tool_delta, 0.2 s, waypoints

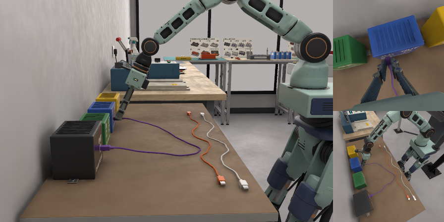R -177 316 1309, -42 91 -2, -5 0 100, 16. Base. Camera 1244, 0 23 97, 100 0 0

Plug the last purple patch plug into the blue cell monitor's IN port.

R508500505500501500484 B500500500
